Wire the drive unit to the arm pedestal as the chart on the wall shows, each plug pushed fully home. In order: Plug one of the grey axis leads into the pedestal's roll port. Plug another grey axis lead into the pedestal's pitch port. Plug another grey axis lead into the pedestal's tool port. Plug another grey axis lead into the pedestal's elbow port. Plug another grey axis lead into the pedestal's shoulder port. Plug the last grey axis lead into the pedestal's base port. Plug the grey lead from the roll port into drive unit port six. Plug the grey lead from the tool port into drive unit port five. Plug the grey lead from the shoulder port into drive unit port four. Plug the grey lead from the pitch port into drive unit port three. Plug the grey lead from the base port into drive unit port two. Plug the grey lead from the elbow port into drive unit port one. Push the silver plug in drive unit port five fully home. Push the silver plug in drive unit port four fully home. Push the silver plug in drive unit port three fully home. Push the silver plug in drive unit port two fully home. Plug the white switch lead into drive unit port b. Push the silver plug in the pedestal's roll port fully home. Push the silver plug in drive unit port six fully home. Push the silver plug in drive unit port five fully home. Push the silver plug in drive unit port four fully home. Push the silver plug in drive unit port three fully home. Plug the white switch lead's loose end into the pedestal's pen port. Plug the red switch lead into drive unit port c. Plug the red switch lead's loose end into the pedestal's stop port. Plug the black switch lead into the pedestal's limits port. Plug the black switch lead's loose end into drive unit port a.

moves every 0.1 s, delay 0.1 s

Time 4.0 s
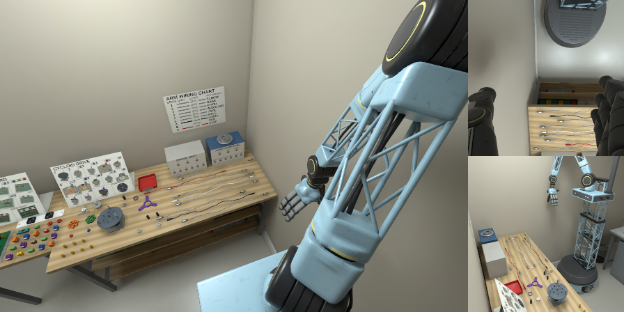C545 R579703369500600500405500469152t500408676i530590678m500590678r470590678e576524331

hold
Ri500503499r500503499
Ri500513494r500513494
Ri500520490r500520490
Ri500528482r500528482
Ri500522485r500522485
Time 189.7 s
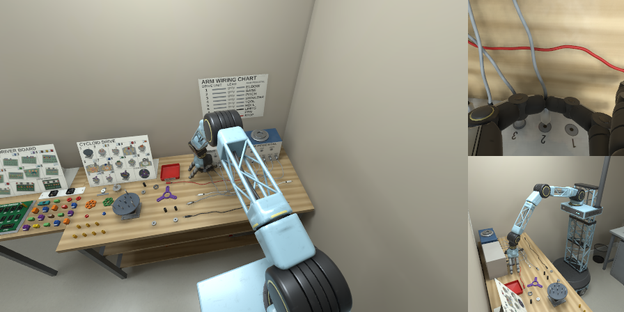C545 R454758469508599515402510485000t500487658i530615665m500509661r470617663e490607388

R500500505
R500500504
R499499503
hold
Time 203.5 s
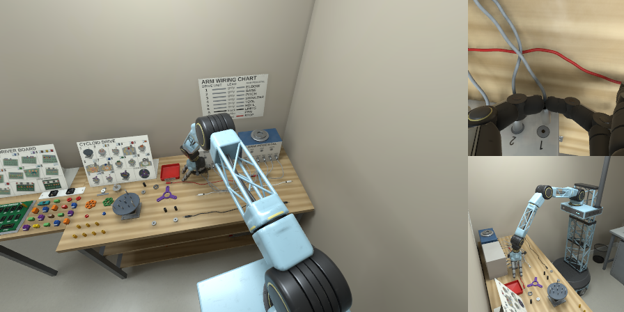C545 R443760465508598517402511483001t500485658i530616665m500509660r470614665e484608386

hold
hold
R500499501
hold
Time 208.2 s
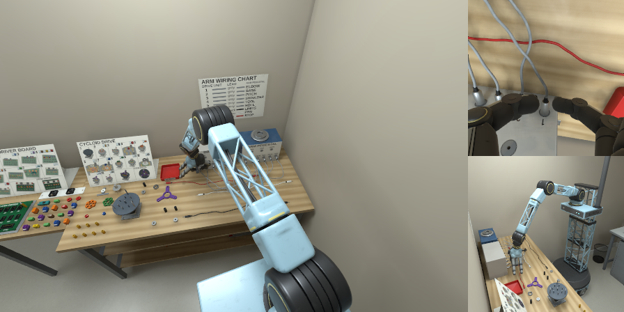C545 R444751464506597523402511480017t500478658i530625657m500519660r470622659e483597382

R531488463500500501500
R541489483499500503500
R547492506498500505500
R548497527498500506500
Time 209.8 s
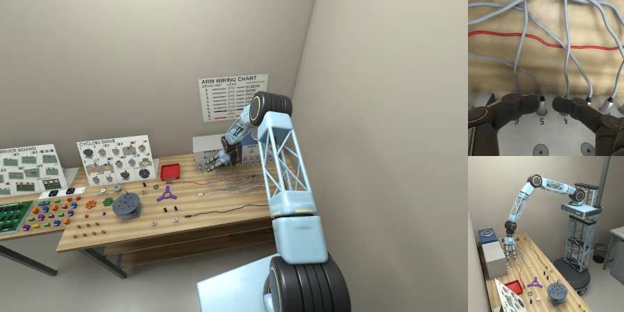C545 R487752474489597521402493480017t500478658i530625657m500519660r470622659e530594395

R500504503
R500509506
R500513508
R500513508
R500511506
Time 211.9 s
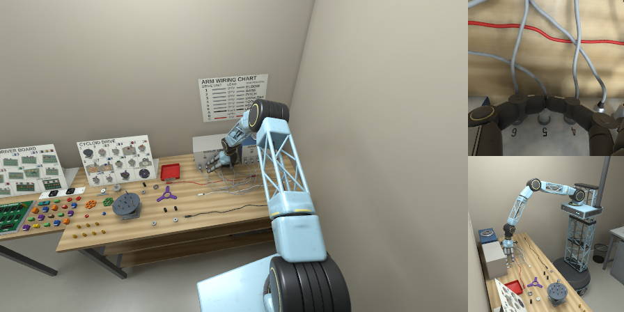C545 R487759478489597521402493481000t500487658i530625657m500510661r470622660e529602397

Rt500504497i500494505m500491495r500499500
Rm500491495r500499501
Ri500504496r500506495
Ri500507494r500506495
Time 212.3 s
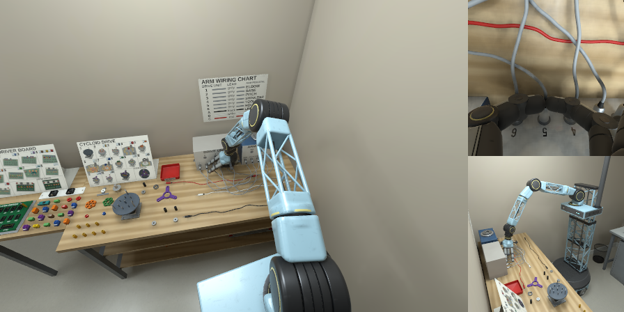C545 R487759478489597521402493481000t500487658i530619662m500509661r470618663e529602397

Rr500506495
Rr500505495
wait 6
R499500501
R499499503
R498499504
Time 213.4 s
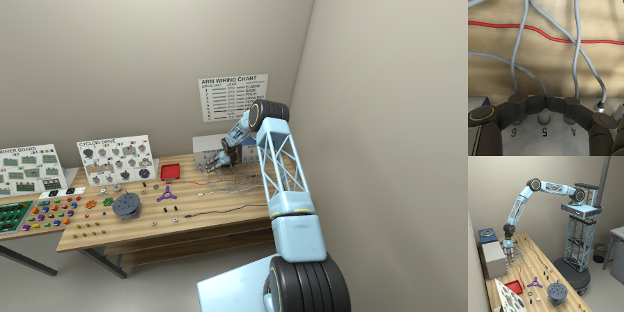C545 R487759478489597521402493481000t500487658i530626655m500509661r470624658e529602397

R498498506
R497498507r500504496
R497498509
R497498511
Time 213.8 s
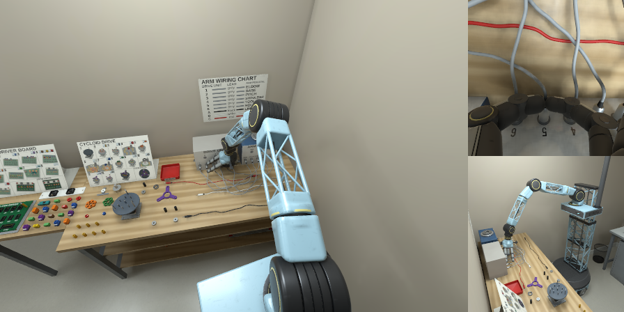C545 R486759478489597520402493481000t500486658i530626655m500509660r470624658e529602398

R497498512
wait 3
R497497512
hold
R497496512
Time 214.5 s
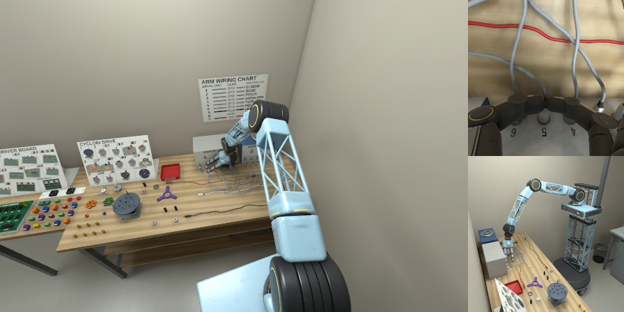C545 R487759478489597520402493481000t500486658i530626655m500509660r470624657e529603398

hold
hold
hold
R497496512
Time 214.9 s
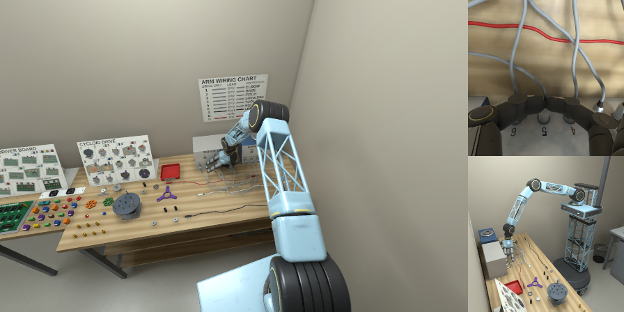C545 R486758478489597520402493481000t500486658i530626655m500509660r470624657e530603398

R497495512
hold
hold
R498498507t500501500i500498501m500500499r500502498
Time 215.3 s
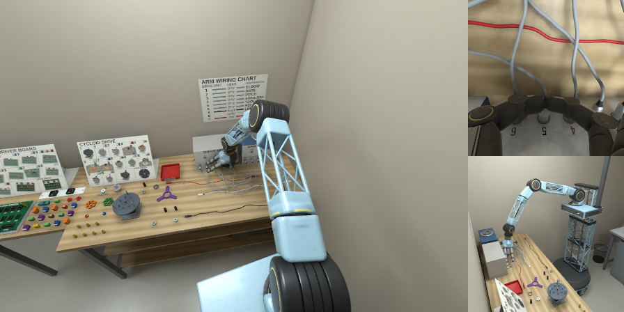C545 R486758478489597519402493481000t500486658i530626655m500509660r470624657e530602398

R500501502t500497500m500506500
Rt500493500i500499501m500511499
R500501502t500490501m500513500r500502498
Rt500489501m500507500
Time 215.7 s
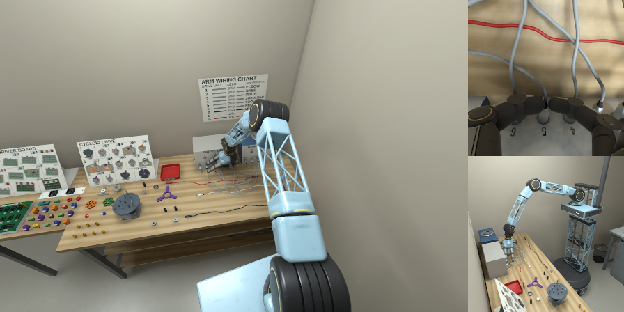C545 R486758478489597521402493481011t500484656i530626656m500518660r470624658e529602397

R501500502t500490502m500502501
Rt500492501r500502498
hold
R501497499t500496502m500499500
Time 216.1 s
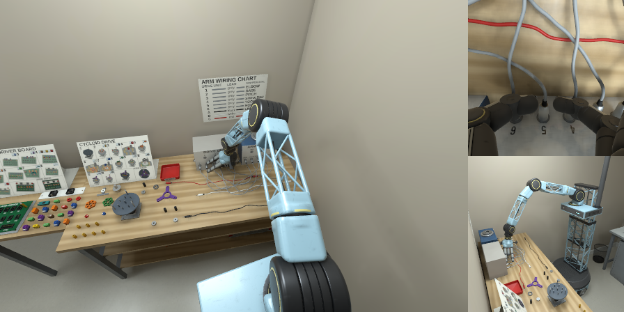C545 R486758478489597521402493481021t500476657i530625657m500520660r470623658e529602397

R502491497
R502483491t500499502
R501479486t500504500
R492485487
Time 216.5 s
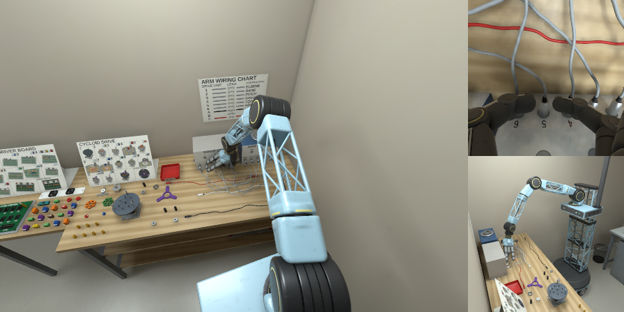C546 R487754476489597521402493480023t500473659i530625657m500519660r470623658e530598396

R482494493t500505499
R475501498
R475504500
R482510503
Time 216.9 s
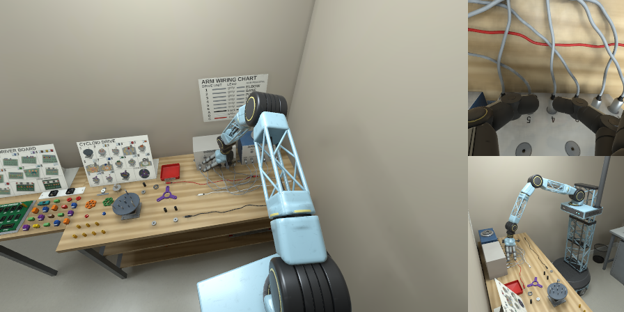C546 R479751473489597521402493480018t500478658i530625657m500519660r470623658e524594394

R489516506
R496518506
R499513505
R500507502
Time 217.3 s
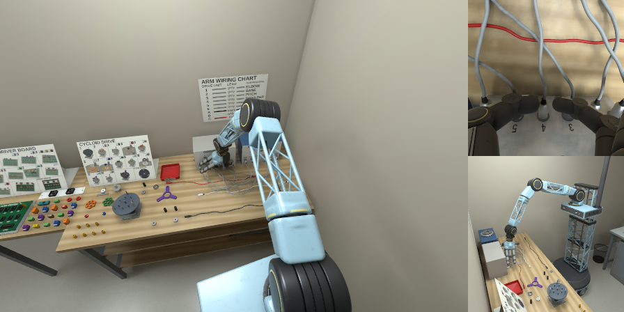C546 R476757475489597520402493481017t500479658i530625657m500519660r470623658e522600395

hold
hold
hold
R500501500500499500500m500498500r500501499
R501502500t500504500m500495500
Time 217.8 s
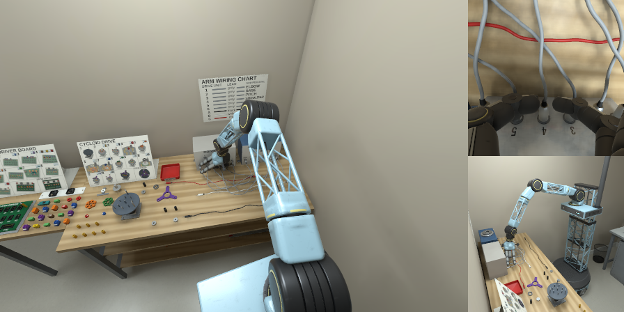C545 R476758476489597521402493481017t500479658i530625657m500519660r470623658e521601396

Rm500495500
Rt500504500m500495500r500502498
Rt500504500m500495500
Rt500504500m500495500
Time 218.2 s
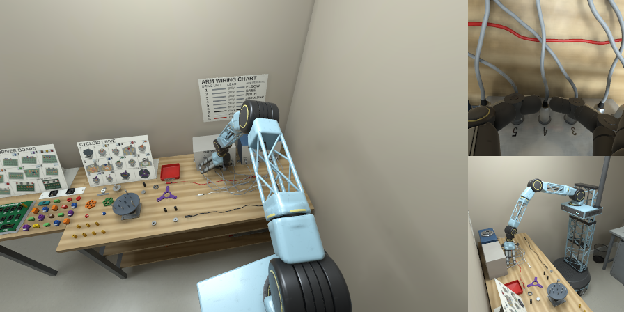C545 R476758476489597521402494480009t500482658i530625657m500515660r470622659e521602396

Rt500504500m500495500
Rt500504500m500495500
Rt500504500m500494500
Rt500499500m500497499
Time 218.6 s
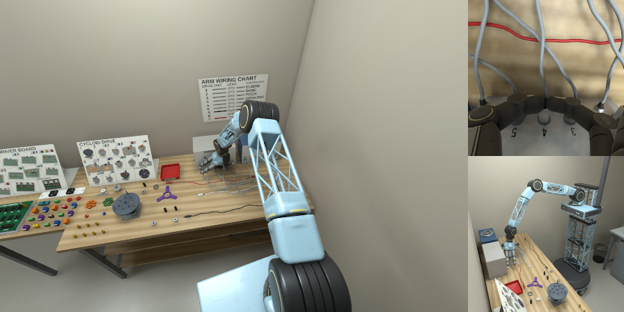C545 R476758475489597521402493480000t500486658i530625657m500510661r470622660e521602396

Rt500503498i500499501m500493496r500502498
Rt500504498i500497502r500501499
Ri500497503m500493496r500500499
Ri500503497r500506495
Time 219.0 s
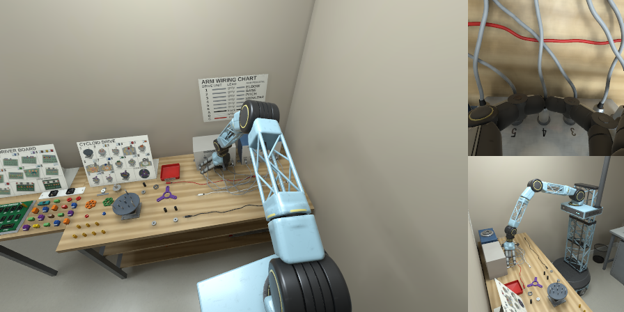C545 R476758475489597521402493480000t500486658i530622659m500509661r470620661e521602396

Rr500506495
Rr500506495
Rt500504498r500505495
Rr500502498
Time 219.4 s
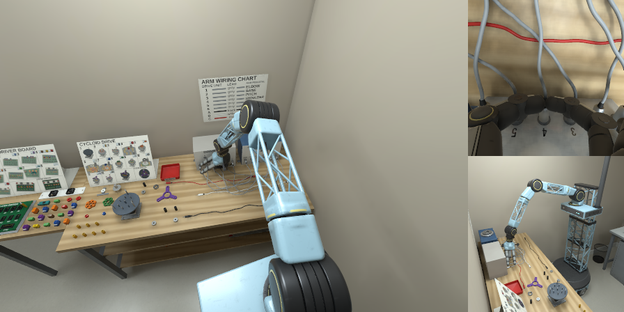C545 R476758475489597521402493480000t500486658i530626655m500509661r470625657e521602396

Rr500502498
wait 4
R500499503
R499498505
R499496508
R498496510
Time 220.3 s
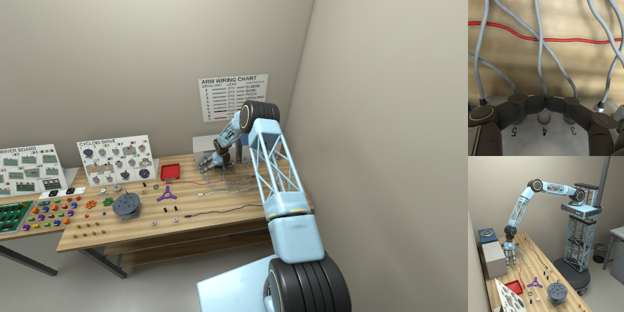C545 R476758476489597520402493480000t500486659i530626655m500509661r470625657e521602396

R498496510
hold
hold
R497496509
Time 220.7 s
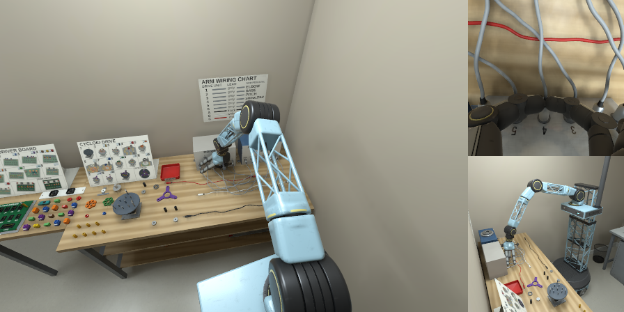C545 R476758476489597520402493480000t500486659i530626655m500509661r470625657e522602397

R495495509
hold
hold
hold
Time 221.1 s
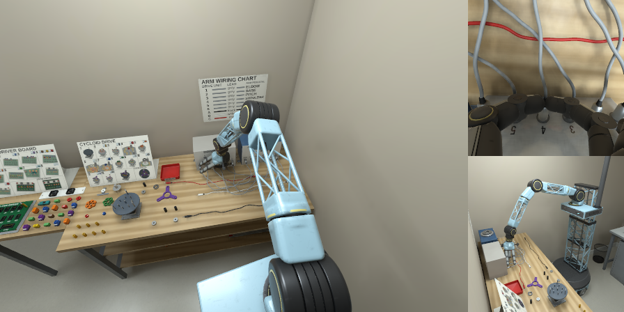C545 R475758476489598519402493481000t500486659i530626655m500508661r470625657e521602397

R498498505t500500499i500498502m500505499r500501499
R500500501t500496499m500509499
R500501500t500491499m500514498
Rt500490500m500509500r500501499
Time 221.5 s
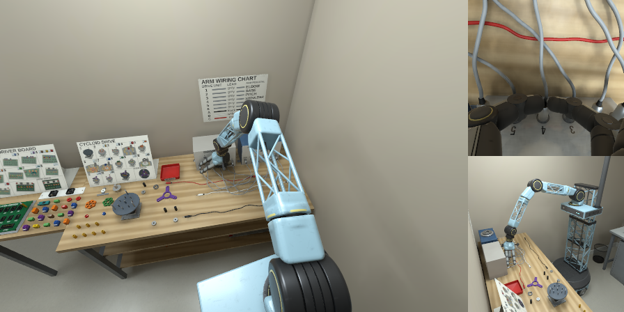C545 R475758476489597520402493480006t500485658i530625657m500514660r470624657e521602396

Rt500491500m500504501
Rt500497500m500500501
Rt500499500m500499500
R500499500m500499500
R500495499t500500501
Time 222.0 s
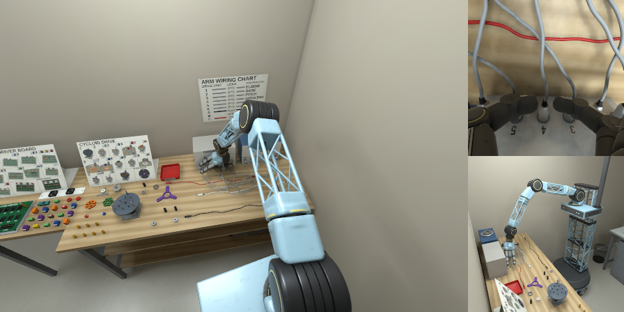C545 R475758476489597521402493480020t500477657i530625657m500520660r470624658e521601396

R500490497t500501501
R502483491t500502500
R501480485t500502500
R492485488
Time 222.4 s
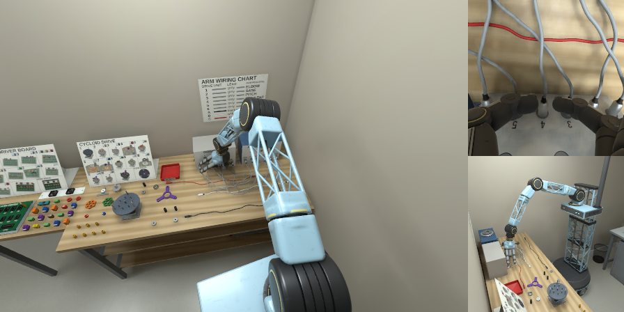C546 R476753473489597521402493480018t500478658i530625657m500519660r470624658e521594394

R482494493
R475502498
R475506500
R482511503
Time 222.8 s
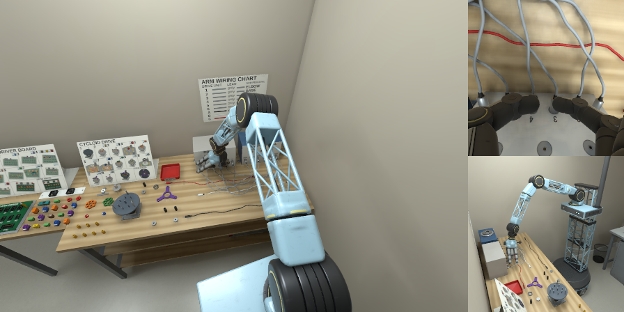C546 R470751471489597521402493480017t500479658i530625657m500519660r470624658e517593393

R490516506
R496517507
R498513505
hold
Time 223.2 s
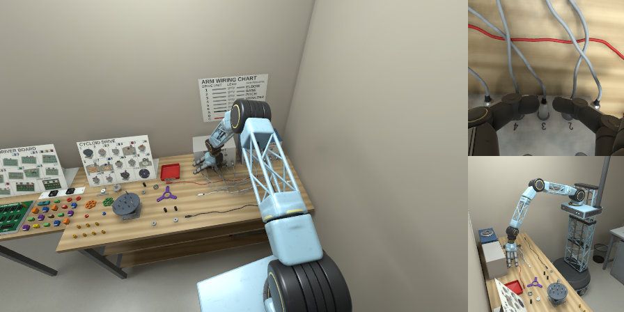C546 R465756473489597520402493480017t500479658i530625657m500519660r470624658e513600394

R500502501
hold
hold
hold
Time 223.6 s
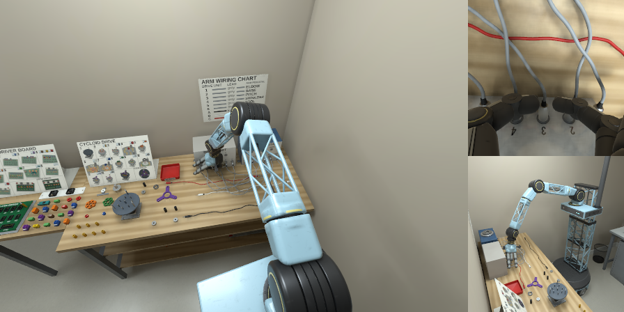C545 R465758473489597521402493480017t500479658i530625657m500519660r470624658e513602395

R501502500t500503500m500496500r500501499
R501502501500501501500t500504500m500495500
R501502501t500504500m500495500
Rt500504500m500495500
Rt500504500m500495500
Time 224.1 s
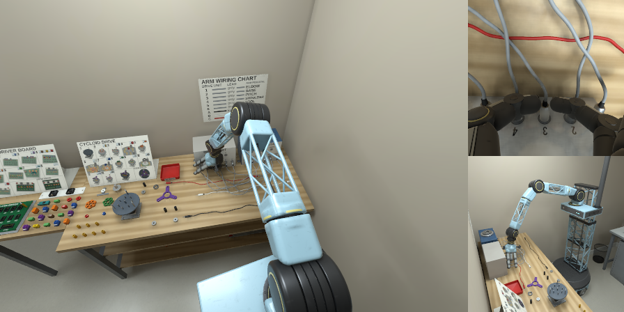C545 R465758474489597521402493481010t500482658i530625657m500515660r470623659e513602395

Rm500495500
Rt500504500m500495500
Rt500504500m500495500
Rt500504500m500499500
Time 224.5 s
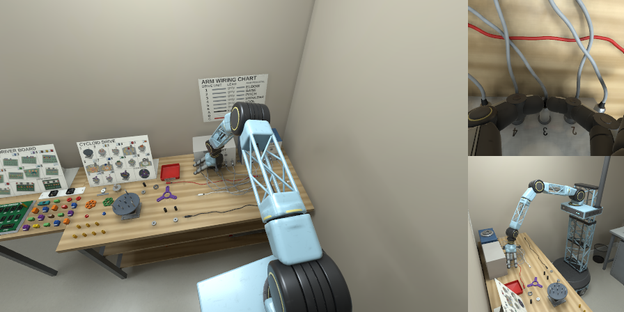C545 R465758474489597521402493481002t500485658i530625657m500510660r470623659e513602395

Rt500500499m500498499
Rt500507496i500497503m500487493r500499500
Rt500513492i500493506m500477485r500496503
Rt500517488i500493506m500472478r500493506
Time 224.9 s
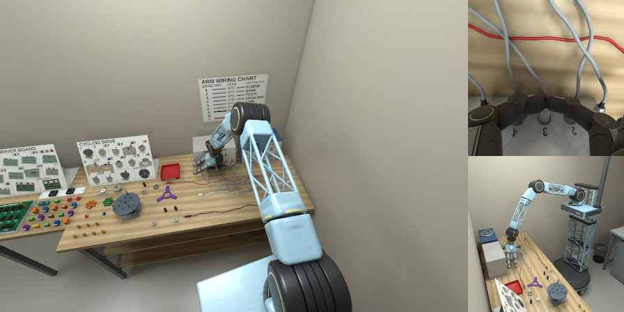C545 R465758474489597521402493481000t500486658i530624657m500509661r470622659e513602395

Ri500504496r500506495
Rm500472478r500506495
hold
Rr500506495
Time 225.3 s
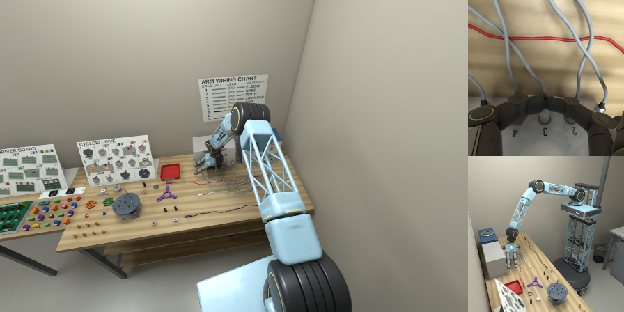C545 R465758474489597521402493481000t500487658i530623658m500509661r470621661e513602395

hold
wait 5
R499499502
R498498505
R497496507
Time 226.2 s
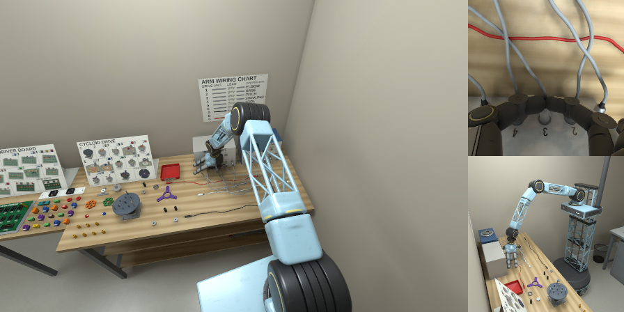C545 R465758474489597521402493481000t500487658i530626655m500509661r470625657e513603395

R496495510
R496495510
hold
hold
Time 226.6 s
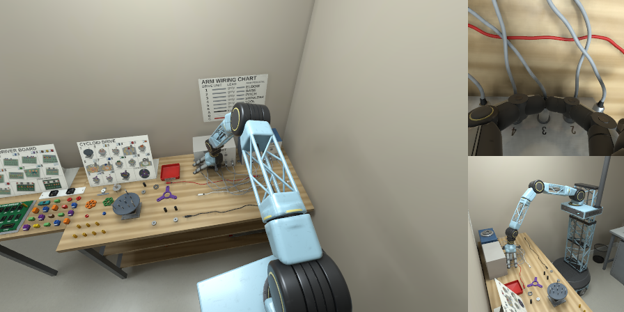C545 R464758474489597520402493482000t500487658i530626655m500509661r470625657e513603395

R499498504t500499500i500499501m500504499r500500499
R500500501t500495500m500509499
R500501500501499500500t500490500m500514498r500501499
Rt500489501i500499501m500512500r500505496
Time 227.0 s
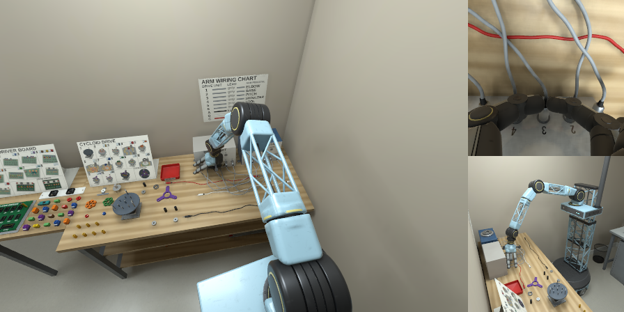C545 R465758474489597521402492481004t500485658i530625656m500513660r470621660e513603395

Rt500490500m500505500r500505496
Rm500500501r500503497
Rm500498501
R500500499
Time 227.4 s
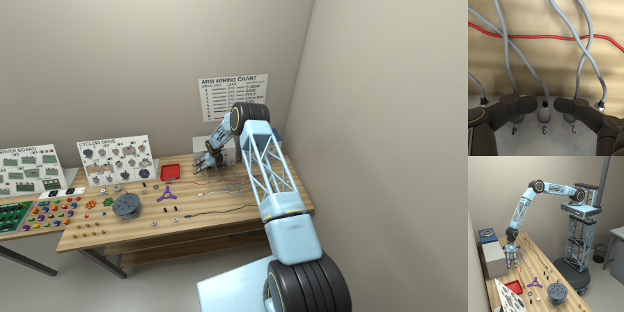C545 R465758474489597521402493481021t500475657i530625657m500520660r470623658e513602395

R500496498t500499501
R501490496t500500501r500503497
R502482491t500503501
R501479487t500504500
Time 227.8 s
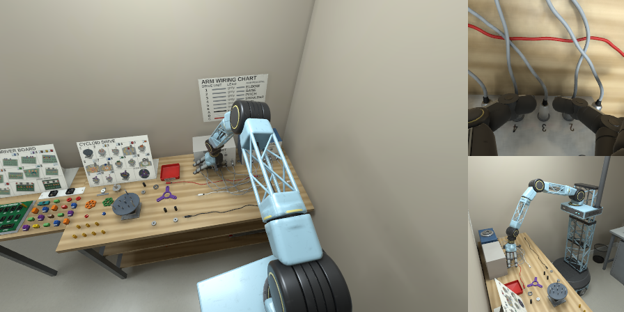C546 R465754472489597521402493481021t500475658i530625657m500519660r470622659e513598394

R492485488500500499500
R481494493500500498500
R474502497500500497500r500504496
R475505500500500497500t500501500
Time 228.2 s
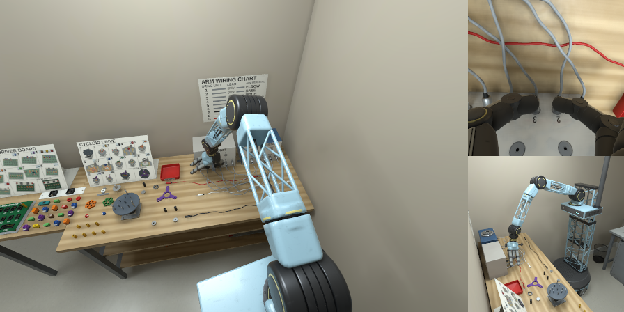C546 R459751469491597521402495481018t500478658i530625657m500519660r470622659e507594391

R482510504500500498500
R490516506500500498500
R496518507
R498513505501499499500
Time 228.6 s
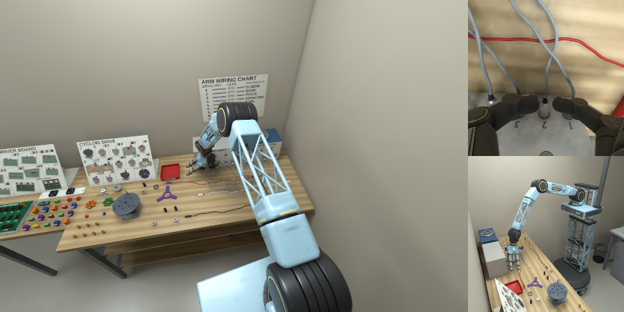C546 R454756470493598521402497481018t500478658i530625657m500519660r470622659e502599391

R500506502
hold
hold
hold
R500502500500501500500t500501500m500498500r500503498
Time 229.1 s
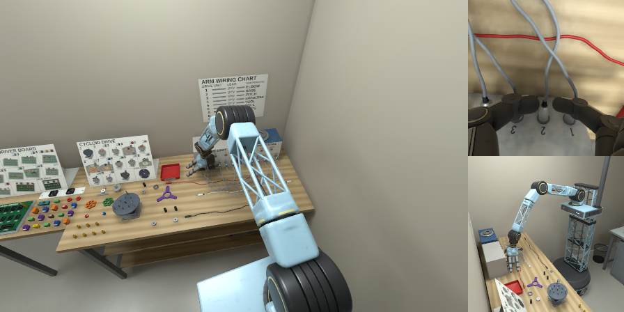C545 R454758471494597522402498480017t500479658i530625657m500519660r470622659e500603391

R500503501t500505500m500495500
Rm500495500
Rm500495500
R500501501499500500500t500504500m500495500
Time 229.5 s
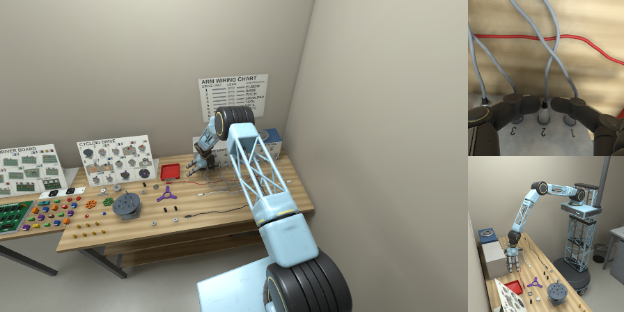C545 R454758471494597522402498481011t500481658i530625657m500516660r470624657e500603391

Rt500503500m500495500
Rt500504500m500495500
Rt500504500m500495500
Rt500504500m500495500
